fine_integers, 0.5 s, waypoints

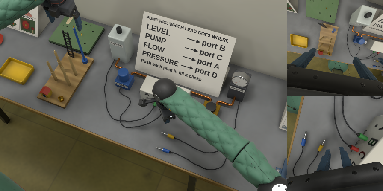R 681 -180 75, 1 0 -100, 77 64 0, 28. L 782 266 354, 0 0 -100, 0 -100 0, 110. Camera 55 -444 1411, 44 25 -86, 40 -92 -6
68120,-17970,7454,13273,28388,5,2758,78155,26557,35395,31415,-8,-24,11000

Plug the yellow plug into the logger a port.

63822,-22821,5667,22420,21964,34,2758,78126,26499,35441,31417,-9,-12,11000
